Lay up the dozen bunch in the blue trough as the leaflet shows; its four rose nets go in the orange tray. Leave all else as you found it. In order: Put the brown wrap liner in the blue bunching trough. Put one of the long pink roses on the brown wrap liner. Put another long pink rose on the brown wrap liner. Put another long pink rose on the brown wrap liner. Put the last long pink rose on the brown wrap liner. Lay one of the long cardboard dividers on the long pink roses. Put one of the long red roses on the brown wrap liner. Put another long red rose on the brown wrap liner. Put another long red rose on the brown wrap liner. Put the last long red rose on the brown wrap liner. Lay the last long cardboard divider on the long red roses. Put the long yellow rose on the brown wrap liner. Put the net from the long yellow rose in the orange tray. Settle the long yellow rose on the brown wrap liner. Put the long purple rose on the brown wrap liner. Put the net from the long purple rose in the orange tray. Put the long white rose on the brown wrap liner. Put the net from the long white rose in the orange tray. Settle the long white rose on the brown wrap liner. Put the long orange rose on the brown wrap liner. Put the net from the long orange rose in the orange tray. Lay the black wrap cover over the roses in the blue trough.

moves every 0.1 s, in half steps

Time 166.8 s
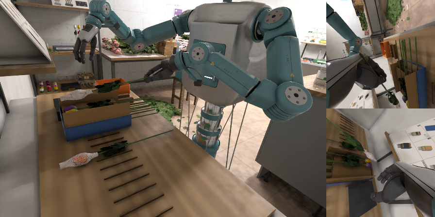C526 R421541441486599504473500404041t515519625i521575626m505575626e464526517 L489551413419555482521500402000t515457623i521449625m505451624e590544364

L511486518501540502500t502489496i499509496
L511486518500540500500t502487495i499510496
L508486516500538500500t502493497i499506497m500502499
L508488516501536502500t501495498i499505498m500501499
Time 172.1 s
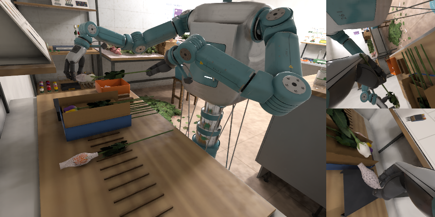C526 R405563446486599505471501404016t515529625i521561626m504559625e466530519 L490547423418554517480500402000t515458623i521449625m504451625e582538362

R537512602506530509500 L460512535500462500500t501494498m500502499
R537510602506532509500 L458512538500460500500t501492497i499506497
R538510604506532509500 L456512538500460500500t502490497i499508497m500503498
R538510604506532507500 L456512536500460500500t502488496i499509496m500504498
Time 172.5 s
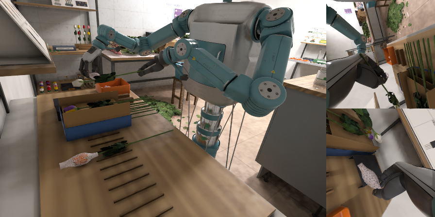C526 R413566470481597514448502415016t515529625i521561626m504559625e472537542 L480550431417555491511500401000t514458623i521450625m504451625e574545371

R540510603506532507500 L455512535499460498500t502486495i499510496
R542512603508534506500 L455512535499462498500t503485494i499511495m501505498
R542516603508534508500 L461510531500466500500
R539520601508532508500 L469510525500470500500t503485494i500512495
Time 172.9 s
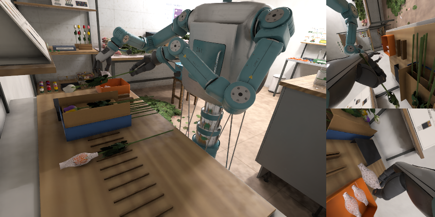C526 R420568490480596521431501428016t515529625i521561626m504559625e481535562 L472552436422556472534500406000t514457623i520449625m504451625e564553387

R536530596506528507500 L477508516499478498500m500505497
R534544588505524505500 L486504510500486500500
R528566573503516503500e538468552 L493502506500492500500t502491497i498507497m500503498
R524582558502508501500 Lt501496498i498504498m500502499
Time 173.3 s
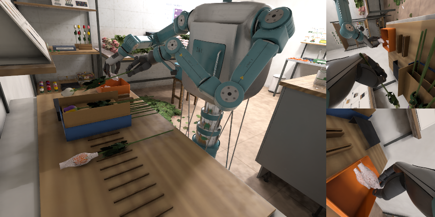C526 R428578512480593529417499444016t515529625i521561626m504559625e491528577 L467553439427556461548500412000t515457623i522450625m504451625e561555395

R515582540
R506572521 Lt501495498i499505498m500502499
R502556508t503514496m500497499
R502538501
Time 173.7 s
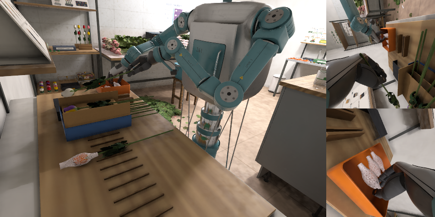C526 R430593518480593530417500445016t515529625i521561626m504559625e496531578 L467553439428556460548500412000t515458623i521450625m504451625e561555395

R502518499
R500506500
hold
hold
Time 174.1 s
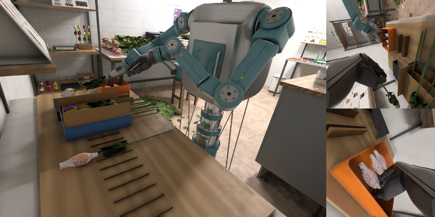C526 R430595518480593530417500444016t516529625i521561627m504560625e496533578 L467553439428556460548500412000t515458623i521450625m504451625e561555395

Rt501510497i500491497m500498499 L503520497499500502500
R502502499t500503499i500497499m500499499 L505540495
R501502498t500499500i500501500m500501500 L503552495499502502500
R501496498t500499500i500502500m500502500 L501550496
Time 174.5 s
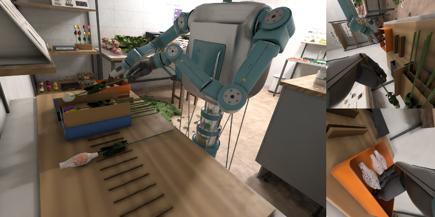C526 R430596518480593530417500444018t516527625i521561627m504560625e496533578 L468560439427555460547500412000t515458623i521450625m504451625e565558395

R500480500t500499500i500502500m500502500 L501540496
R500464500t500498500i500502500m500503500 L502530493501500498500
R502444499t500495500i499506500m500506500 L503522495506498490500
R500430500i500507499m500507500 L503518497509496481500
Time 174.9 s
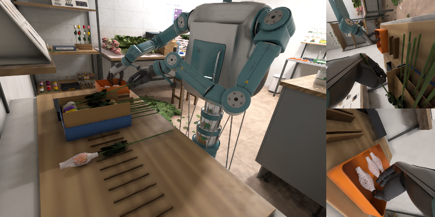C526 R430588517480593530417500444024t515525625i521565627m504564625e495528580 L468567437428558461548500412000t515458623i521450625m504451625e568559394

R500432500t500499500i500505499 L504522499514496474500
R499444502i500502499 L506530498517496471500m500501499
R501460502 L507534496517494469500
R500472500t500501500 L505536497517494469500
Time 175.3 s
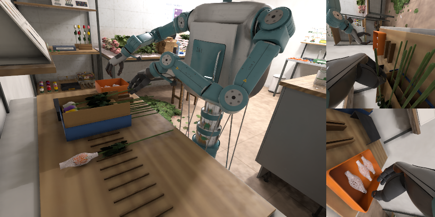C526 R430576518480593530417500444030t515524625i521569625m504569625e492519582 L470574437443575466551500414000t515458623i521450625m504451624e565557395

R500486500 L503532497516496473500
Ri500499500 L501528498513496478500
L501520498509496485500
L501512498506498490500
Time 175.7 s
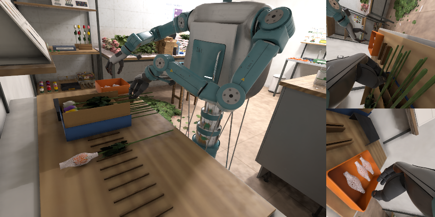C526 R430574518480593530417500444029t516524625i521569625m504569625e492518582 L471580437457586472553499415000t515458623i521450625m504451624e562556396

hold
hold
hold
L499490502496502507500e505506505
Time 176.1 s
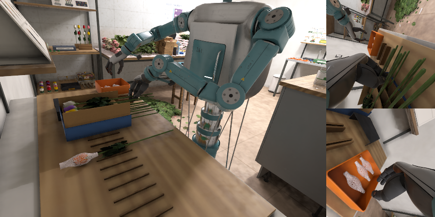C526 R430574518480593530417500444029t516524625i521569625m504569625e492518582 L471581437459587474553499415000t515458623i521450625m504451624e562556395

L499480502492504517500
L499470502488506524500
L498464499483508529500t502492498i499506498m500502499
L496458499482508534500t502490497i499507497m500503499
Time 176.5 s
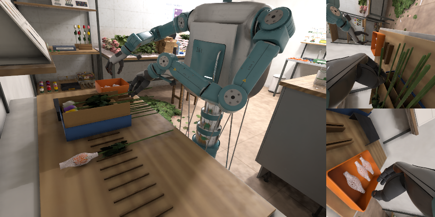C526 R430574518480593530417500444029t516524625i521568625m504569625e492518582 L470575437445577468550500413000t515458623i521450625m504451624e565558395

L494458502482504534500t502489496i499509496
L494460502485502529500t502487495i499510495m501504498
L492464500488500524500t502489496i499509496m501503498
L492468502492496517500t502495498i499505498m500501499
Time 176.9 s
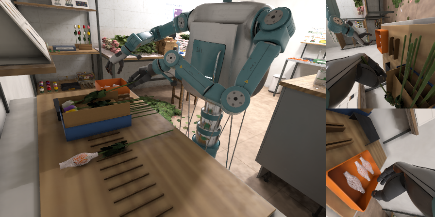C526 R430574518480593530417500444029t516524625i521568625m504569625e492518582 L469566437431561462548500412000t514457623i522450625m504452625e567559394

L495474505496492507500m500502499
L497486503499494502500
hold
hold
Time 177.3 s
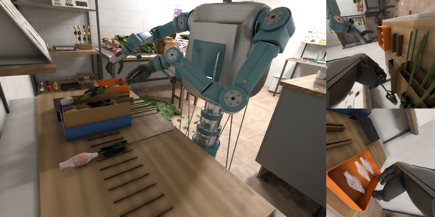C526 R430574518480593530417500444029t516524625i521568625m504569625e492518582 L468562437429556458551500414000t515457623i521449625m504451625e566559396

L500500500
L501502502
L500510508498496501500
L501520512498494501500
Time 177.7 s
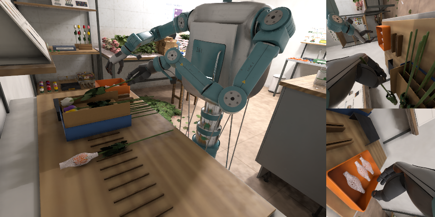C526 R430574518480593530417500444029t516524625i521568625m504569625e492518582 L468563438430556456553500415000t515458623i521449625m504451625e566559397

L504522507
L508518498501496498500
L509516494504498493500
L507518496509500485500
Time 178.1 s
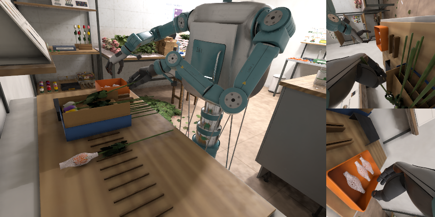C526 R430574518480593530417500444029t516524625i521568625m504569625e492518582 L469567438432559456554500416000t515457623i521449625m504451625e568561399

L505524497515500477500m500501499
L506530498517500471500
L506536498519500468500
L506536498519500470500
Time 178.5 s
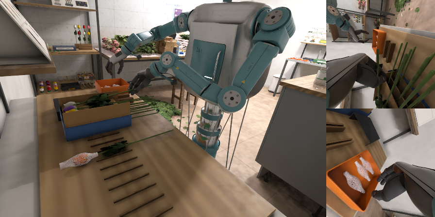C526 R430574518480593530417500444029t516524625i521568625m504569625e492518582 L471575438447577465554499416000t515457623i521449625m504451624e565559398

L506532498518500475500
L503526497513500478500
L501520498510500483500
L499514498508500490500
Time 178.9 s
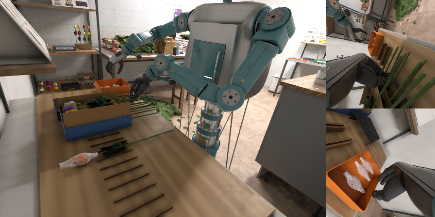C526 R430574518480593530417500444029t516524625i521568625m504569625e492518582 L472580438459587473554500416000t515457623i521449625m504451624e563558398

L499508498
hold
hold
R500498500t500498500i500503500m500502500 L499502502i499505498
Rt500493500i500508500m500508500 L497504505t501499499i499501499m500498500
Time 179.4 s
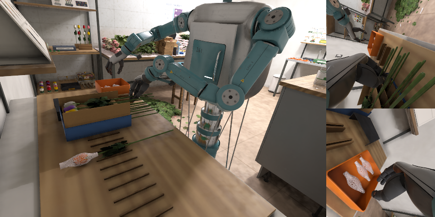C526 R430574518480593530417500444031t515523625i521570625m504570625e492518582 L472581438459587474554500416000t515457623i521449625m504451624e563558398

Rt500487500i500513500m500513500 Lt501506501i500494500m500491501
Rt500483500i500516500m500517500 Lt500511501i500488501m500487501
Rt500482500i500518500m500517500 Li500490501
Rt500482499i500517500m500518500 Lt500507501
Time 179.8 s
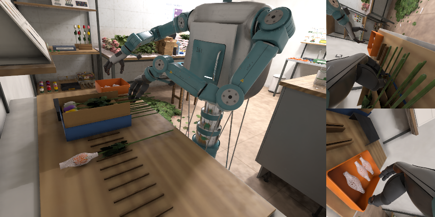C526 R430574518480593530417500444065t515507625i521587626m504587625e492518582 L472582438459587474554500416012t515466624i521439626m504440625e563558398

Rt500482499i500514500m500518500
Rt500486498i500510499m500514500
Ri500508499
hold
